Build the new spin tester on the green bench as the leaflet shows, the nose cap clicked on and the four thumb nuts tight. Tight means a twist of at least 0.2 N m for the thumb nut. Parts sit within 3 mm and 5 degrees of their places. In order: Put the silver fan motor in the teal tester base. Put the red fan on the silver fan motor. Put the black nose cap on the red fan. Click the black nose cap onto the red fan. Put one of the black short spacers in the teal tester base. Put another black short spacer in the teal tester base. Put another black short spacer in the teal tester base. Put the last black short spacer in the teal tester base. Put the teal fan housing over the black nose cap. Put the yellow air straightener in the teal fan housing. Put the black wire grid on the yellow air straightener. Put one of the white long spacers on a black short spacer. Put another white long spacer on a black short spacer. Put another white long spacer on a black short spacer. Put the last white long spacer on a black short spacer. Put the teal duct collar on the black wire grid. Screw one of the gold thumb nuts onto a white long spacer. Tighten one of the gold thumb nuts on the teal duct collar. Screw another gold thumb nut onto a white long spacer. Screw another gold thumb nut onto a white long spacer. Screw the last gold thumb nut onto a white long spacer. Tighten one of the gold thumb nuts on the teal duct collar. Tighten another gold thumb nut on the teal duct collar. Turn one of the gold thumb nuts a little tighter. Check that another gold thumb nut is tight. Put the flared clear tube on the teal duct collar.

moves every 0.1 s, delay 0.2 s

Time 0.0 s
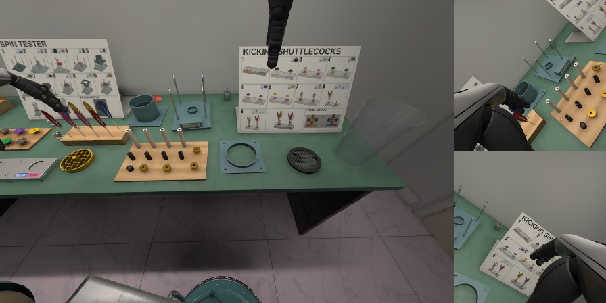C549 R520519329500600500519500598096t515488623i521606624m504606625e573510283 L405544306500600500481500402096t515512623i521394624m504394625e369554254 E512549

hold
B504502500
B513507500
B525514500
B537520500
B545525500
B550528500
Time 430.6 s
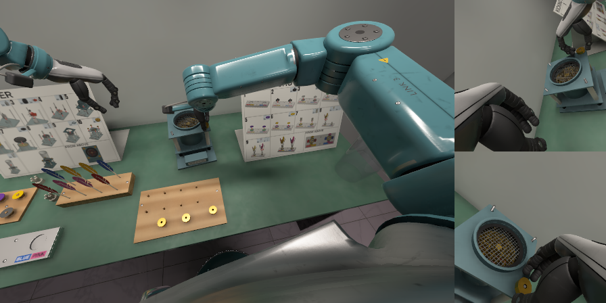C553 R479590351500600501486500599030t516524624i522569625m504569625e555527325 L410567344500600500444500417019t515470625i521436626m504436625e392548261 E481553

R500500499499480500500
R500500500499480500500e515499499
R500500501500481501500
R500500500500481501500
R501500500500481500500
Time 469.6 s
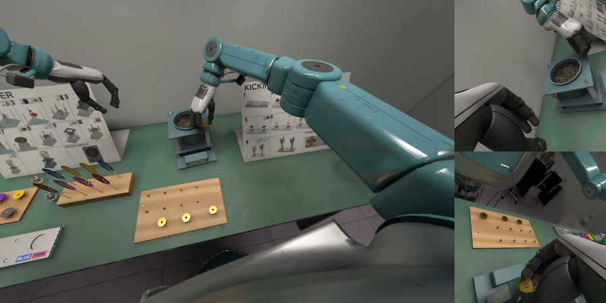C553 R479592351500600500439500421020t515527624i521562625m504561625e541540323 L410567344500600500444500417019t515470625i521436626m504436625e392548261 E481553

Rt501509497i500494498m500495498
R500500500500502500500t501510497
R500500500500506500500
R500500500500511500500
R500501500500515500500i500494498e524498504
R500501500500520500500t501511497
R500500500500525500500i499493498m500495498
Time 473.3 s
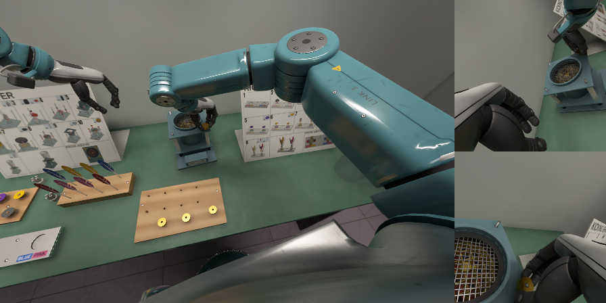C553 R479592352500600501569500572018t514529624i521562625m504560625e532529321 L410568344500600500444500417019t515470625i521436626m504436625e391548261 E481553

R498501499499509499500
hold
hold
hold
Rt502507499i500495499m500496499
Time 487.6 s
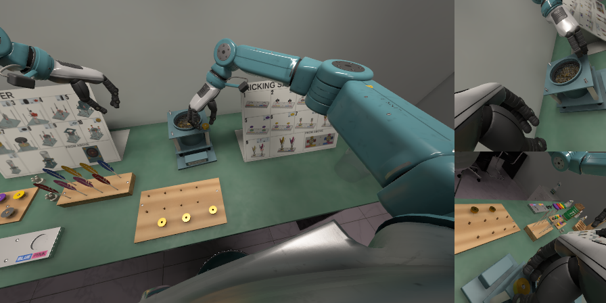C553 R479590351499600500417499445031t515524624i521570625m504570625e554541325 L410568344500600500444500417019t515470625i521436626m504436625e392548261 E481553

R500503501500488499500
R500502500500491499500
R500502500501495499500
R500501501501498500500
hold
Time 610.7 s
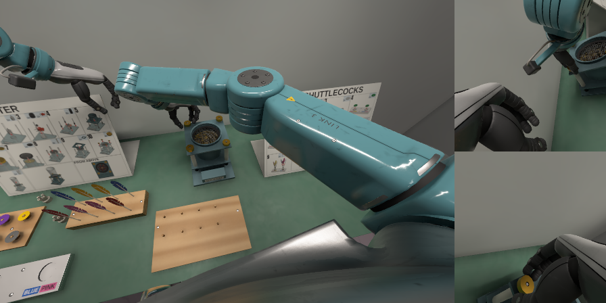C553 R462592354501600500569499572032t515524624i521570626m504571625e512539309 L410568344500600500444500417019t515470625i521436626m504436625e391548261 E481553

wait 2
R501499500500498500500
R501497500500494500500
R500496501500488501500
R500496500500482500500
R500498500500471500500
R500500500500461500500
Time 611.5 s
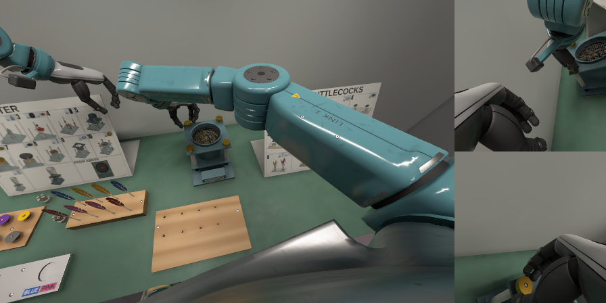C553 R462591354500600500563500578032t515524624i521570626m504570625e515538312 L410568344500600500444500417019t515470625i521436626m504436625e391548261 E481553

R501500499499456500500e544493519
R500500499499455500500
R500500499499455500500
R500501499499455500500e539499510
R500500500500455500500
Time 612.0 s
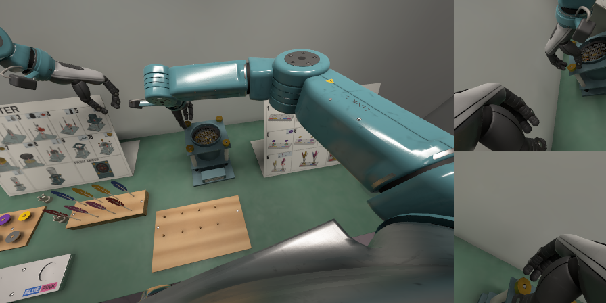C553 R462591354501600501499499600032t515524624i521570626m504570625e534536322 L410568345500600500444500417019t515470625i521436626m504436625e391548261 E481553

R500499500500455501500
R501499500499455501500
R501500500499456500500
R500500501499457500500
R500500501499457500500
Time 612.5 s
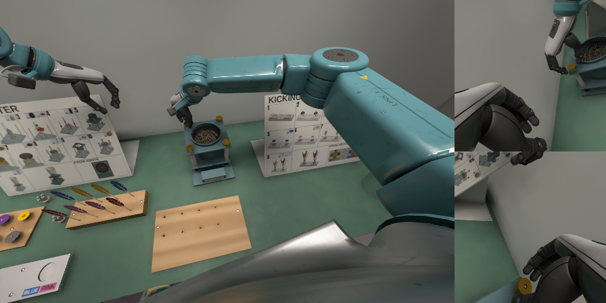C553 R462590354501600501426500567032t515524624i521570626m504570625e552536325 L410568344500600500444500417019t515470625i521436626m504436625e391548261 E481553

R500500501500457501500
R501500500500457501500
R501501500500464500500
R500502500500474500500
R500503500500482500500
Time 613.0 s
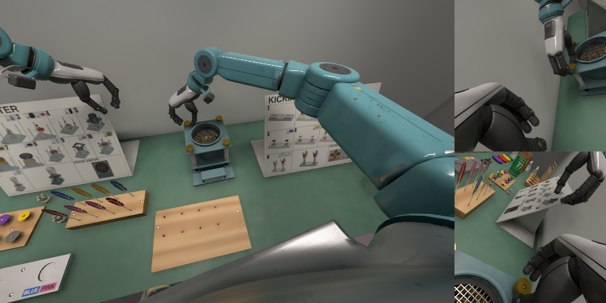C553 R462590354500600500400500496032t515524624i521570626m504570625e549543324 L410568344500600500444500417019t515470625i521436626m504436625e391548261 E481553

R501503500500486500500
R501502500501490500500
R500503500501493499500
hold
hold
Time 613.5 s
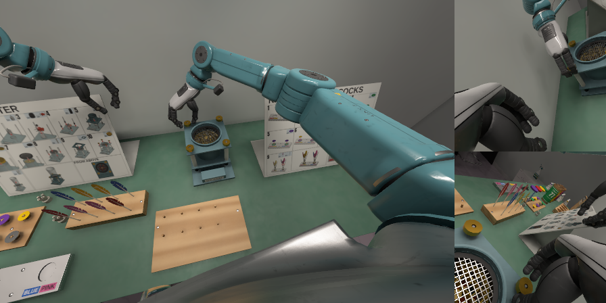C553 R463591354499600500407500463032t515524624i521570626m504570625e540544322 L410568344500600500444500417019t515470625i521436626m504436625e391548261 E481553

R501500500500500500500
hold
R500500500
Rt500504500i500495500m500495500
Rt500505500i500494500
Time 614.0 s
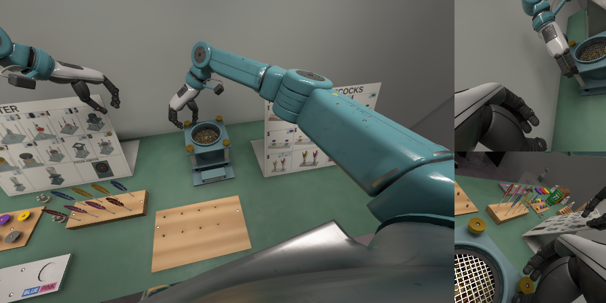C553 R463592354500600501409500460032t515524624i521570626m504570625e538544322 L410568344500600500444500417019t515470625i521436626m504436625e391548261 E481553

Ri500494500m500494500
Rt500504500i500494500m500494500
Rt500499500i500494500m500494500
Rt500501499i500498499m500499499
Rt500508498i500496498m500498498
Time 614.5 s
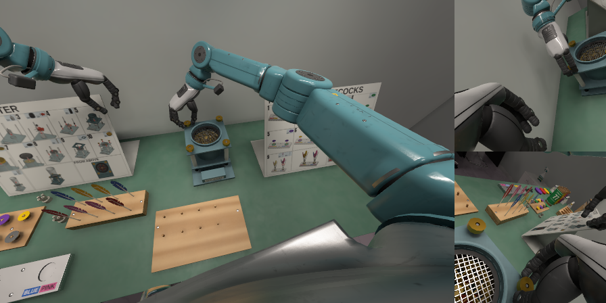C553 R462592354500600501408500460021t515528625i521563626m504563626e538544322 L410568344500600500444500417019t515470625i521436626m504436625e391548261 E481553

Rt501515496i500493497m500496498
Rt501517496i500491497m500495498
Rt501515496m500494498
Ri499491497
hold
hold
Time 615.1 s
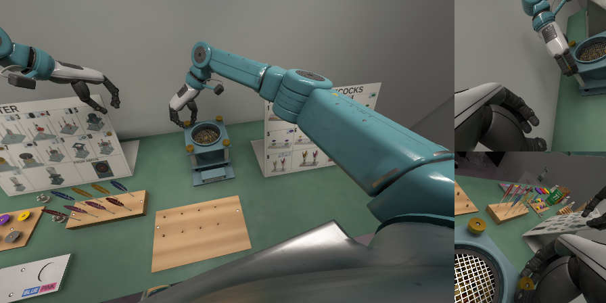C553 R463592354500600501408500460017t515530624i522561625m504563625e538544322 L410568344500600500444500417019t515470625i521436626m504436625e391548261 E481553

R499500500500504500500e505496501
R499500500500508500500
R499500500500513500500
R499500500500518500500
R499500500500523500500
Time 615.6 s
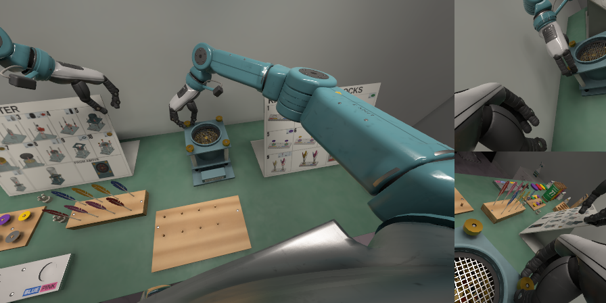C553 R462592354500600501406501467017t515529624i521561625m504563625e540544323 L410568345500600500444500417019t515470625i521436626m504436625e391548261 E481553

R499500500500527501500
R499500500500529501500
R499500500500529500500
R499500500500529500500e509485502
R499500500500529501500
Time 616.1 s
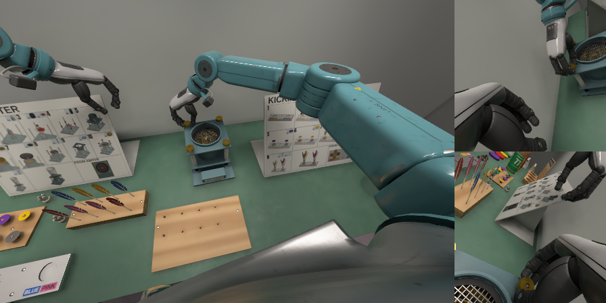C553 R462592354500600501401500512017t515530624i521561625m504563625e551542325 L410568345500600500444500417019t515470625i521436626m504436625e391548261 E481553

R499500500500529501500
R499500500499529500500
R499500500499530500500
R499500500500530500500
R500500501500529500500
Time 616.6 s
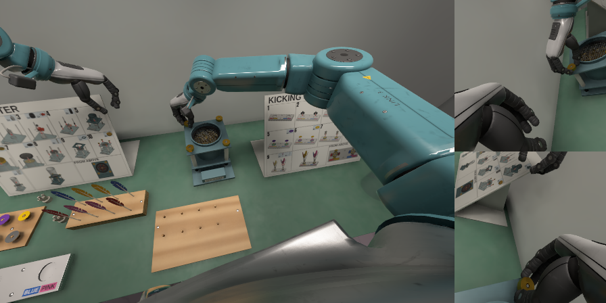C553 R462592354501600500420500560017t515530624i521561625m504563625e553536325 L410568344500600500444500417019t515470625i521436626m504436625e391548261 E481553

R500500501500529500500e483496498
R500500501500530500500
R500500500500530500500
R500500500500529500500
R500500500500529500500e475499494
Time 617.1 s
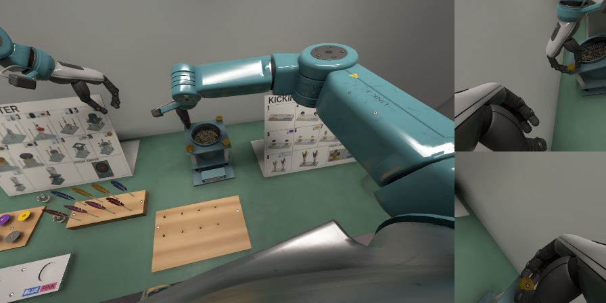C553 R462592354501600500462500593017t515530624i521561625m504563625e545535324 L410568344500600500444500417019t515470625i521436626m504436625e391548261 E481553

R500500500500529500500
R500501500500529500500
R500500500500529500500
R500500499500529500500
R500500499500528500500
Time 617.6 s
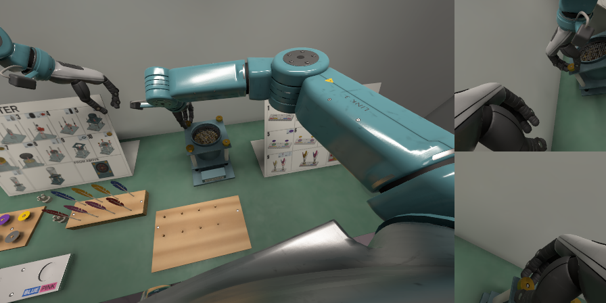C553 R462592354500600500515500599017t515530624i521561625m504563626e532535321 L410568344500600500444500417019t515470625i521436626m504436625e391548261 E481553

R500500499500528500500t503514496m501493497
R500500499500525500500e473501485
R500501499500520500500
R500501499500515500500
R500500499500511500500
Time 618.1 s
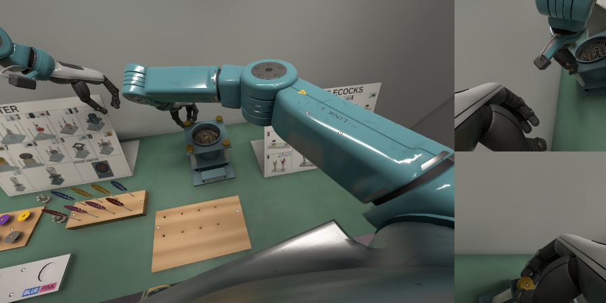C553 R462592354500600500560500580017t516530624i521561625m504563625e518537314 L410568344500600500444500417019t515470625i521436626m504436625e391548261 E481553

hold
hold
Rt500514496
hold
hold
Rt500507498i499495499m500497499
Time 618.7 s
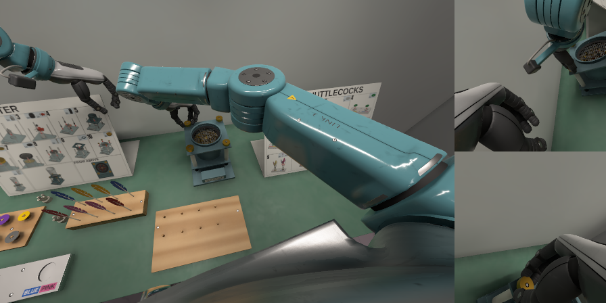C553 R462592354500600501570499572018t517530624i521562625m504563625e512538310 L410568344500600500444500417019t515470625i521436626m504436625e391548261 E481553

Rt501500500i500499500m500499500
Rt500499500i500501500m500501500
Rt500498500i500501500m500502500
Rt500498500i500502500
Rt500497500i500502500m500502500
Rt499496500i500505499m500506499
Ri499506499
Rt499498500m500503500
Ri500501500
hold
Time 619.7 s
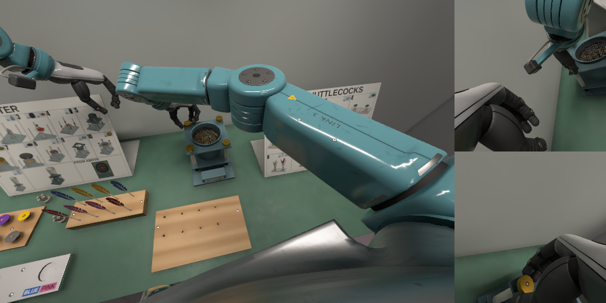C553 R462592354500600500569500572030t516525624i521569625m504570625e512538310 L410568344500600500444500417019t515470625i521436626m504436625e391548261 E481553

Ri500499501
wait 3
R500499500500498500500
R500497500500494500500
R500496500500488500500
R499496500500482500500
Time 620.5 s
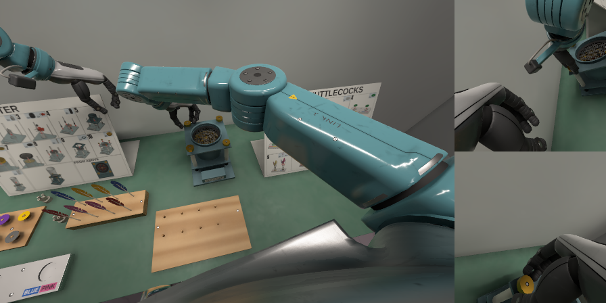C553 R462592354500600500568500574031t516524624i521570626m504570625e513538310 L410568344500600500444500417019t515470625i521436626m504436625e391548261 E481553

R499498500500471500500
R500499500500461500500e539491520
R500500499500456500500
R500499499499455500500
R500500499499455500500
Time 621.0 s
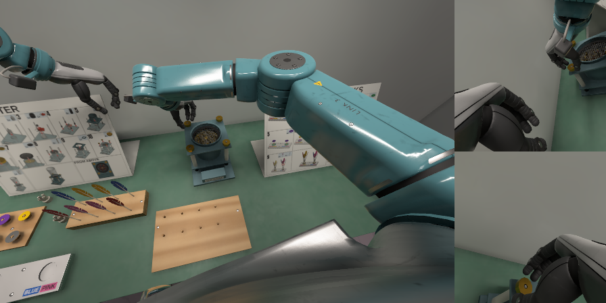C553 R462591355500600501524499597031t516524624i521570626m504570625e526536318 L410568345500600500444500417019t515470625i521436626m504436625e391549261 E481553

R500500500500455500500e539498510
R501500499500455500500
R501500499499455500500
R500500500499455500500
R500500501499455501500
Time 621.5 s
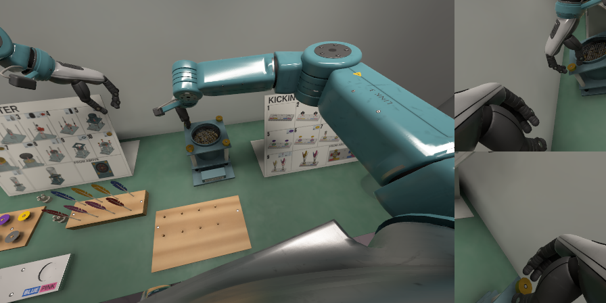C553 R462591354501600501445500583031t516524624i521570626m504570625e546534324 L410568344500600500444500417019t515470625i521436626m504436625e391548261 E481553

R500500501499457501500
R501500501500459500500
R500500500500459500500
R500500501500458500500
R501501501500463500500
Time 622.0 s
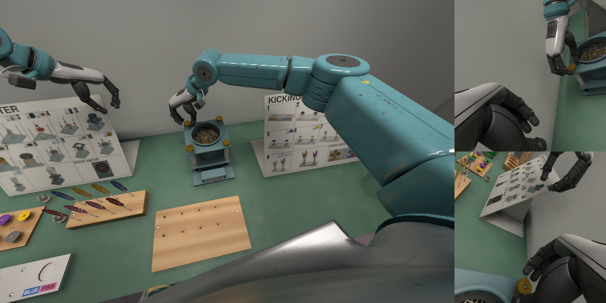C553 R462591354501600501402501520031t516524624i521570626m504570625e553539325 L410568344500600500444500417019t515470625i521436626m504436625e391548261 E481553

R501502500500472500500
R501503499500481500500
R500503500500486500500
R500502500500490500500
R500502500500493500500
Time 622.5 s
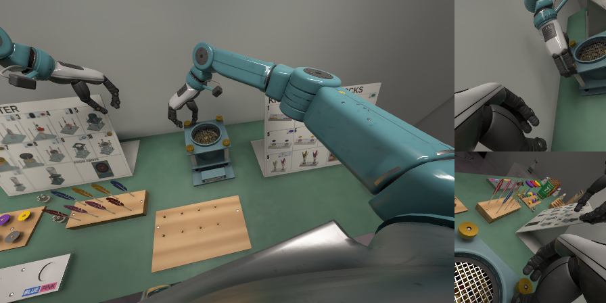C553 R462591354500600500405500468031t516524624i521570626m504570625e542544323 L410568344500600500444500417019t515470625i521436626m504436625e391548261 E481553

hold
hold
Ri500498500m500499500
Rt499504500i500494500m500495500
Ri500494500
Rt500504500i500494500m500495500
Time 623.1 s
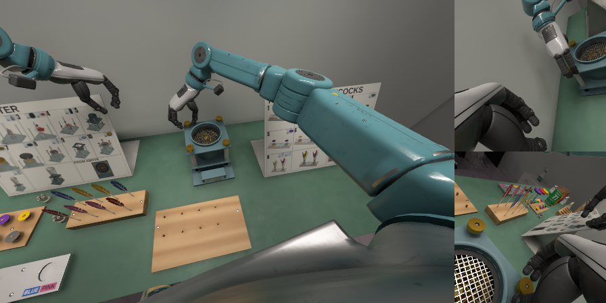C553 R462592354500600500408500460031t516524624i521569626m504570625e538544322 L410568344500600500444500417019t515470625i521436626m504436625e391548261 E481553

Rt500499500i500494500m500495500
Ri500494500m500495500
R500501500i500499499m500495500
Rm500494500
Rt500503500i500496499m501499500
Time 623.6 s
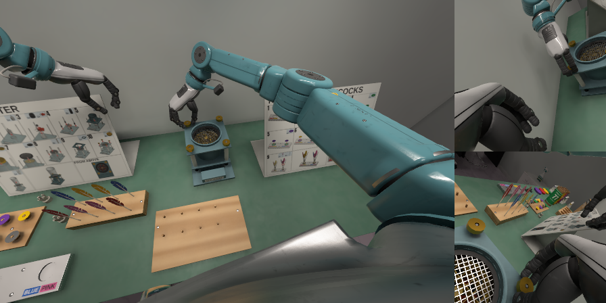C553 R462592354500600500408500460021t515525624i521561626m504562626e538544322 L410568344500600500444500417019t515470625i521436626m504436625e391548261 E481553

Rt501509498i500491498m501498498
Rt501514497i500488497m501496497
Rt501516496i499487496m500494497
hold
R501500501500504500500t501514496e506496502
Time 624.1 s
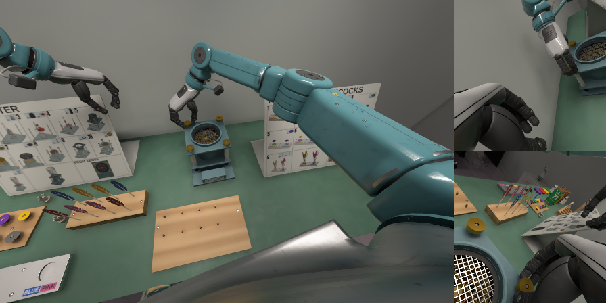C553 R462592354500600500408500460018t515527624i522559626m504561625e538544322 L410568344500600500444500417019t515470625i521436626m504436625e391548261 E481553

R500500501500509499500
R500501501500514500500
R500501501501519500500
R500500501500524500500
R500500501500528500500
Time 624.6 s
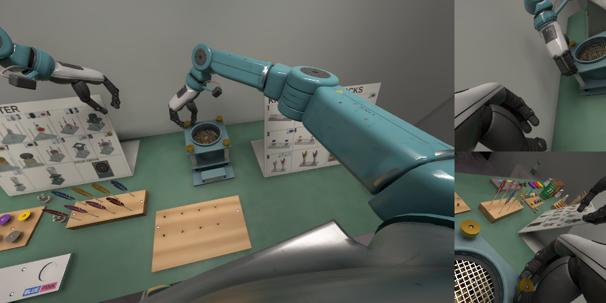C553 R462592354500600500404500471017t515528624i521559626m504560625e542543323 L410568345500600500444500417019t515470625i521436626m504436625e391548261 E481553

R500500501500530501500
R500500501500530501500
R501500501500529500500e510484502
R501500500500529500500
R501500500500530500500
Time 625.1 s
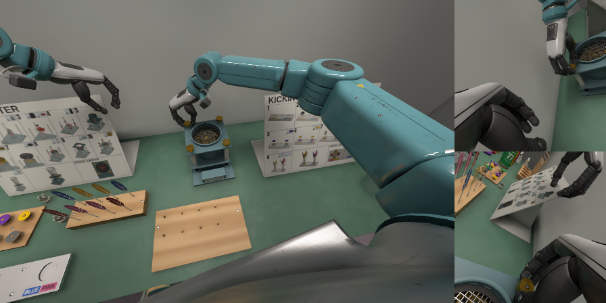C553 R462592354500600500402500519017t514528624i521558626m504560625e552540325 L410568345500600500444500417019t515470625i521436626m504436625e391548261 E481553

R501500500500530500500
R501501500500530500500
R501500500500529500500t504513497
R501500500500529500500
R500501500500530500500e481495497
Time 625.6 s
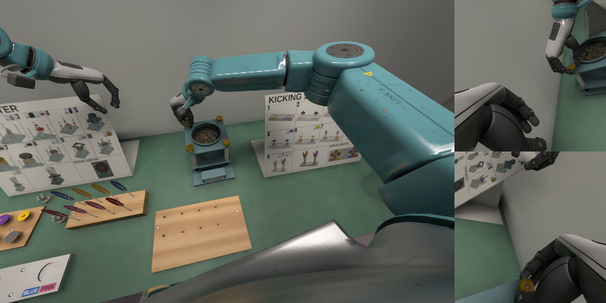C553 R462592354500600500425500566017t514528624i521559626m504561625e552534325 L410568344500600500444500417019t515470625i521436626m504436625e391548261 E481553

R500501499500530500500
R501501499500530499500
R501501499500530499500
R501501499500529500500
R500501498500529500500
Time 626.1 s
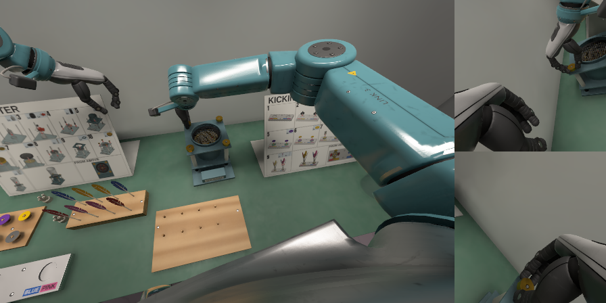C553 R462592355500600500469500595016t516529624i521559626m504561625e542533324 L410568345500600500444500417019t515470625i521436626m504436625e391548261 E481553

R500501498500530500500t501513496i499487495m500495498e471501491
R500501498500530500500
R500500498500529499500
R500500498500529499500e471512486
R500500498500528500500
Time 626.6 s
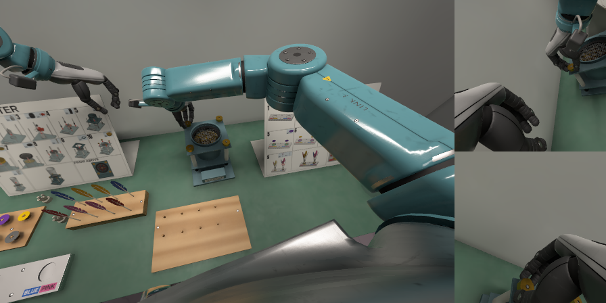C553 R462592355500600501521500598016t516529624i521558626m504561625e529534319 L410568344500600500444500417019t515470625i521436626m504436625e391548261 E481553

R500501498500525500500
R499501497500520500500
R499501497500515500500
R499501497500510500500
hold
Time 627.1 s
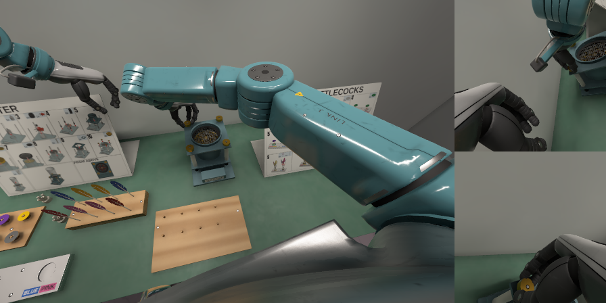C553 R462592355500600501563499578016t516528624i521558626m503561625e515538312 L410568344500600500444500417019t515470625i521436626m504436625e391548261 E481553

hold
R499501497499500500500t501512497i499489496m501496499
Rt501505499i500495499m500498500
Rt500499500i500501500m499500500
Rm500501500
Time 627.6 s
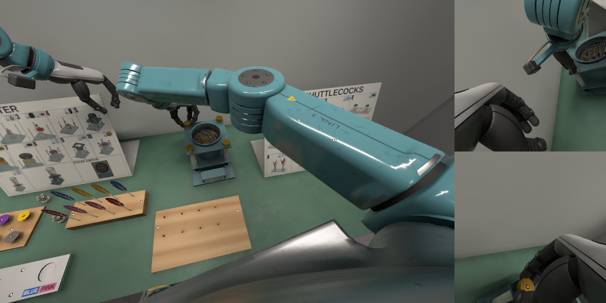C553 R462592355500600501570499572016t516528624i521558626m504561626e512539310 L410568344500600500444500417019t515470625i521436626m504436625e391548261 E481553

Rt500498500i499501500m500502500
Rt500498500i500501500
Rt500496500i500503499m500504499
Rt500495500i500510499m500507499
Rt500498500i499510498
Ri499507499m501503500
Ri500501500
